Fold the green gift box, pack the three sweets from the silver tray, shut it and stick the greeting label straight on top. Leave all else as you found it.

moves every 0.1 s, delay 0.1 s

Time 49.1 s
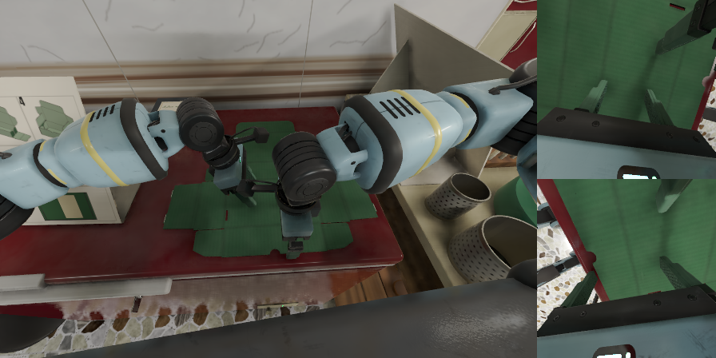C552 R511607294499600505495495600110e587537303 L490605317535594502505500400065e404556279 E492552

L500509500
L500508500
L500509500
L500510500
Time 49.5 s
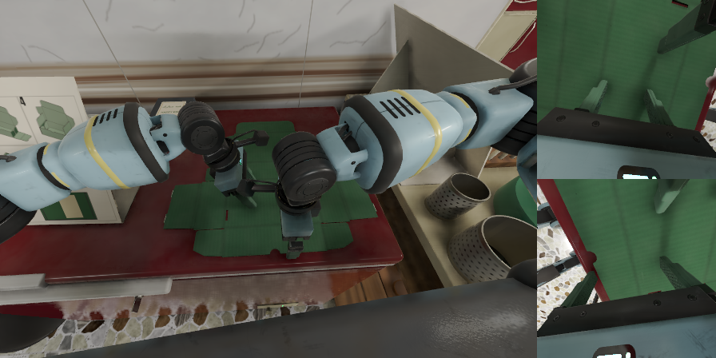C552 R511607294499600505495495600110e587537303 L490607318535594502505500400065e404557279 E492552

hold
L500511500
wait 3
R500501501 L500510500
R501502501 L500509500
R501502501
R500502501
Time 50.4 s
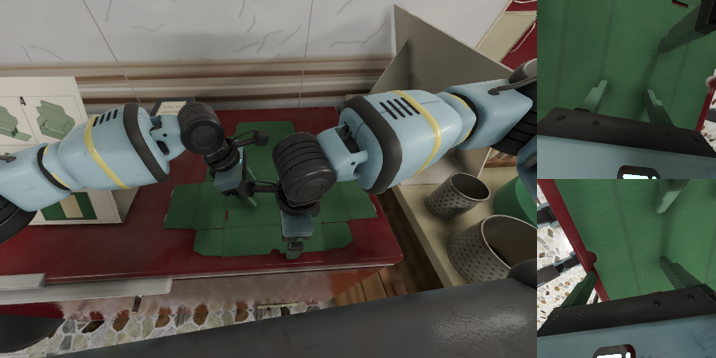C552 R512607294499600505495495600110e587537303 L490607318535594502505500400065e404557279 E492552

R500503501
R500503501
R500502501
R500500501
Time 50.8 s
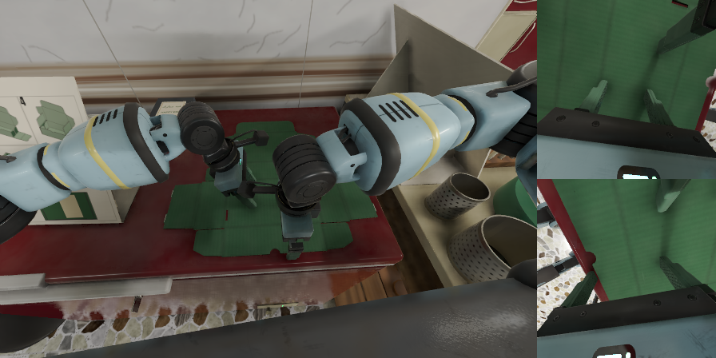C552 R512608294499600505495495600110e587538303 L490607318535594502505500400065e404557279 E492552

hold
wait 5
R499501502
hold
R500501502
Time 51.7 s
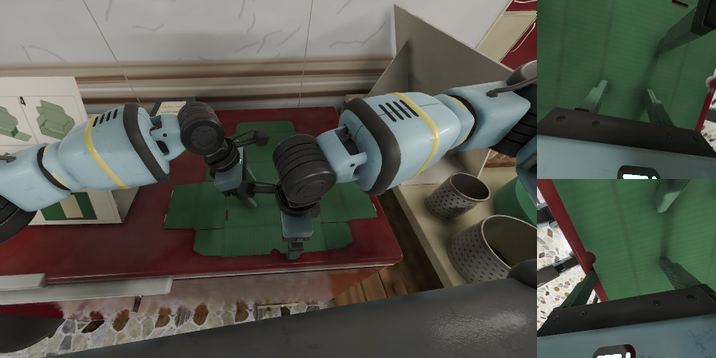C552 R511608294499600505495495600110e587538303 L490607318535594502505500400065e404557279 E492552

hold
R500500503
R500500503
R500501503
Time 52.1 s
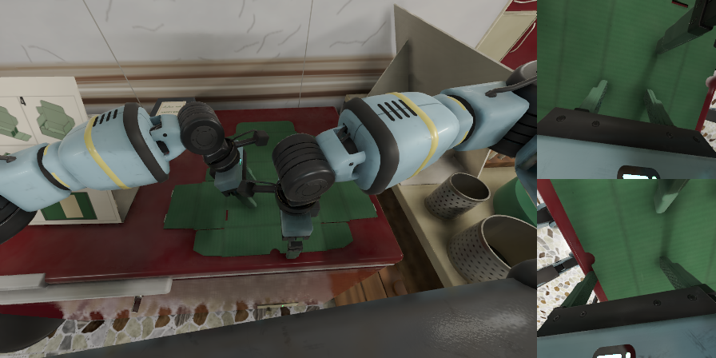C552 R511608295499600505495495600110e587538303 L490607318535594502505500400065e404557279 E492552

hold
R500501501500500500500
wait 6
R500501502
R500500502
hold
R500498503
R500497503
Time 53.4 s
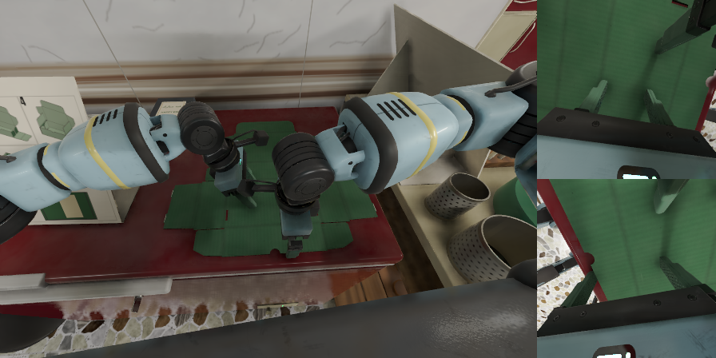C552 R511608295499600504495496600110e587538303 L490607318535594502505500400065e404557279 E492552

R500496502
R500495502 L500509500500500501500
R500494503
R500494502
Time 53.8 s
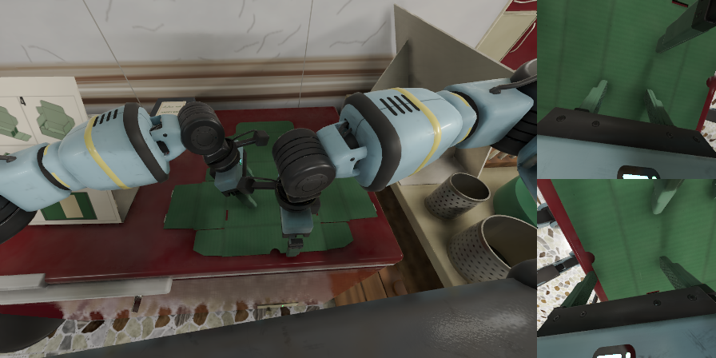C552 R511605295499600505495495600110e587537303 L490607318535594502505501400065e405557279 E492552

R500493502
R500493503
R500493503
R500494503
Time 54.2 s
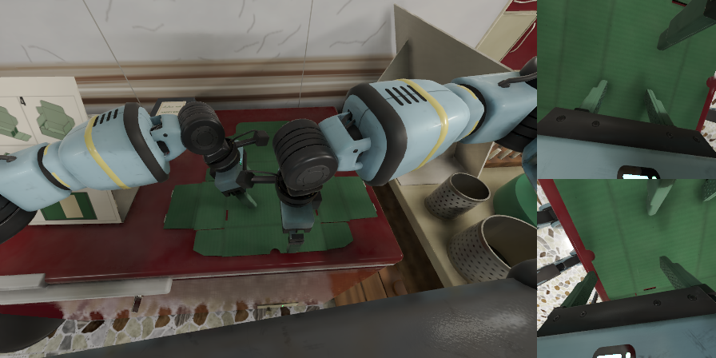C552 R511602296499600505495495600110e587535303 L490607318535594502505501400065e405557279 E492552

R500494504
R500494504
R499494504
R499494504
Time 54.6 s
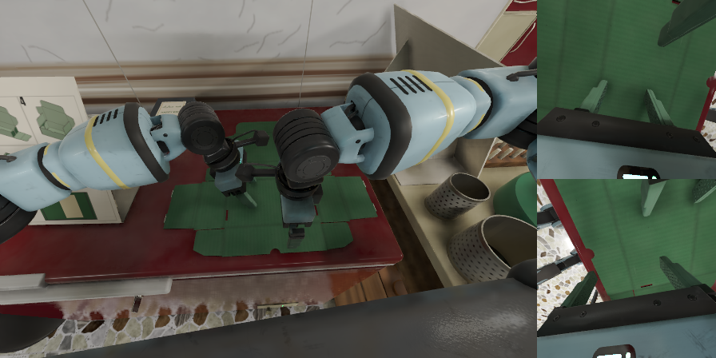C552 R511599297499600505495495600110e588534302 L490607318535594502505501400065e405557279 E492552

R500495505
R500495505
R500496505
R500497504
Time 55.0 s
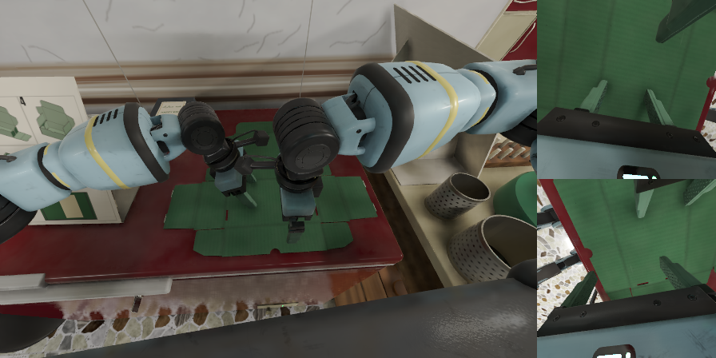C552 R511597299499600505495495600110e588533302 L490607318535594502505501400065e405557279 E492552

R500498503
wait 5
R500501501
hold
hold
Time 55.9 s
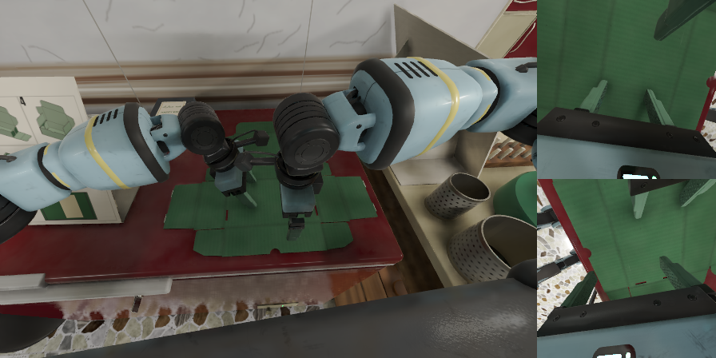C552 R511597300499600505495495600110e588533302 L490607318535594502505501400065e405557279 E492552

R500501501
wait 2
R500504499
R500507496
R501511491500500499500
R502514489
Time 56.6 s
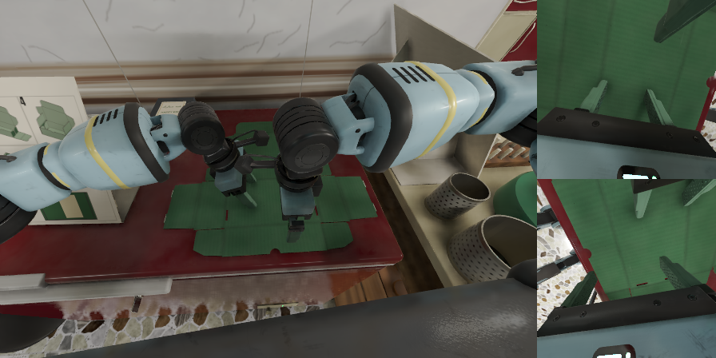C552 R511599298500600505495495600110e587534303 L490607318535594502505501400065e405557279 E492552

R502514492
R501512495500499500500e500503501
R500509498
R499508500
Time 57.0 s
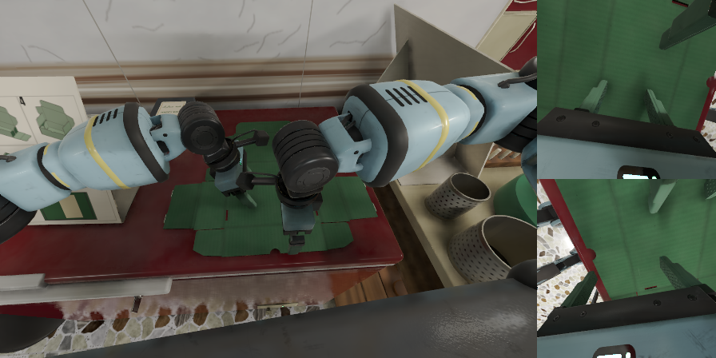C552 R512603294500600505494495600110e587535303 L490606317535594502505501400065e404556279 E492552

R499507502
R500507501
R501505501
R501504501
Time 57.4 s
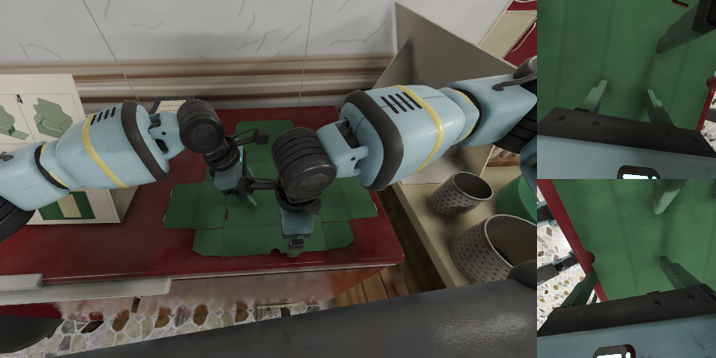C552 R512606294500600505494495600110e587537303 L491606317535594502505501400065e404556279 E492552

hold
hold
R500502500
R501502499
hold
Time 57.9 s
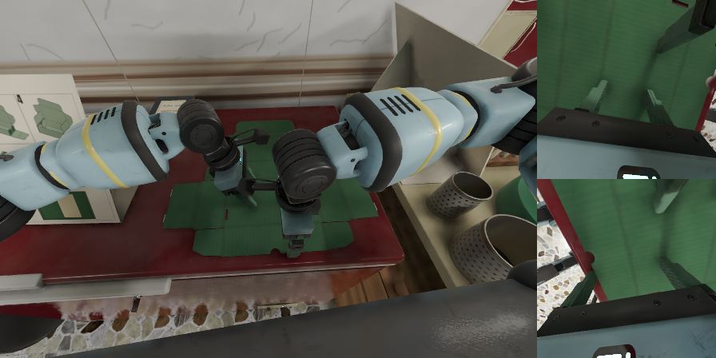C552 R512606294500600505494495600109e587537303 L490606317535594502505501400065e404556279 E492552

R500502499
hold
hold
hold
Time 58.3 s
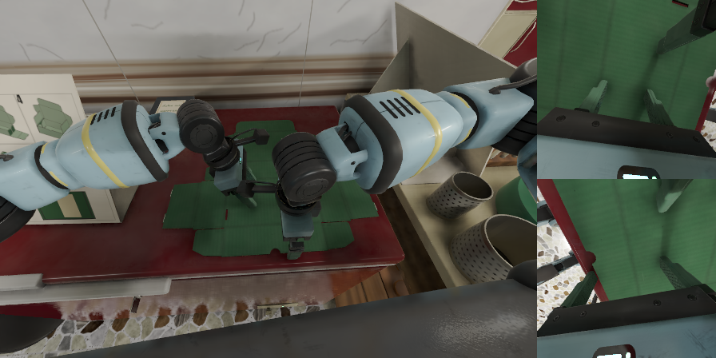C552 R512606294500600505494495600110e587537303 L490606317535594502505501400065e404556279 E492552

R500501501
R500501503
R500502504
R500502505
R500501505
hold
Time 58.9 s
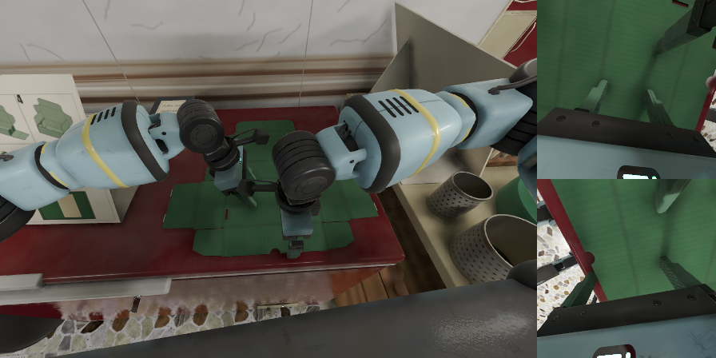C552 R512607295500600504494496600110e587537303 L490606317535594502505501400065e404556279 E492552

R500501504
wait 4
R500501505
R500500505
R500499504
R500498504 L500510499
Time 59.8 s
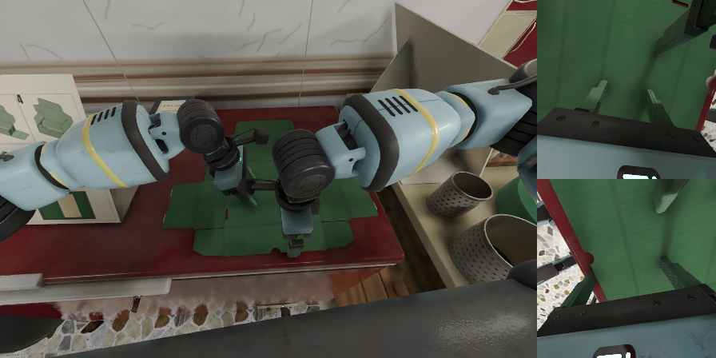C552 R512607295500600504494496600110e587537303 L490606318535594502505501400065e404556279 E492552

R499496504
R499495505
R499495505
R499494505
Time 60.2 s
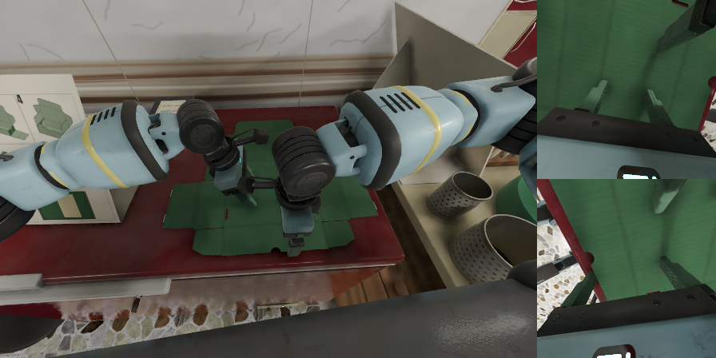C552 R512605295501600504494496600110e587536303 L490606318535594503506501400065e404556279 E492552

R499494504
R499494504 L500510499
R499495505
R500497503
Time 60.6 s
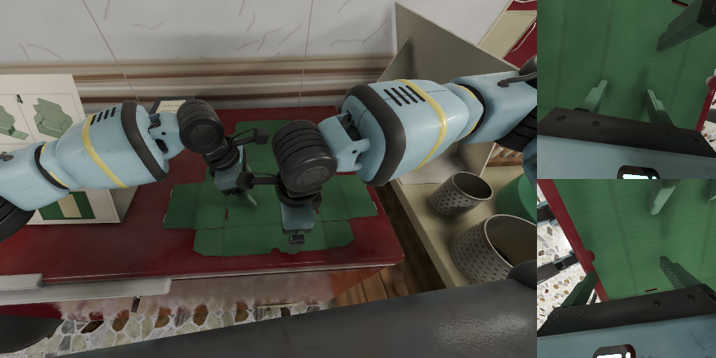C552 R512603296500600505494495600110e587535303 L491606317535594503506501400065e404556279 E492552

R500497502
R500498502
R500500503
hold
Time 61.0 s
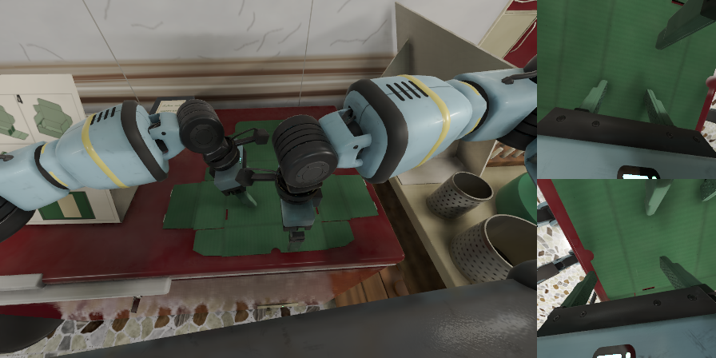C552 R512602297500600505494495600110e587535303 L490606317535594503506501400065e404556279 E492552

hold
R500500501
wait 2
R499499497501500500500 L500510497
R499497493503500500500 L500510495
R499494488505500500500 L500510491
